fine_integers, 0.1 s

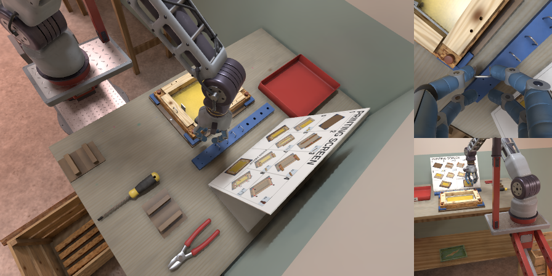R 857 230 915, 0 0 -100, 73 68 0, 20, tips 18 -18 146, 18 18 146, -18 14 145, -18 -16 145. Base. Camera 1036 -15 1505, -27 35 -90, 65 75 10
85660,22962,91514,-12583,-28752,18,1979,1842,-1812,14641,1842,1767,14640,-1842,1403,14510,-1842,-1557,14525,0,0,0

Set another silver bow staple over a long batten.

84856,23958,91514,-10418,-29606,21,456,1842,-1424,14539,1842,1235,14467,-1842,1309,14474,-1842,-1464,14491,-10,0,0
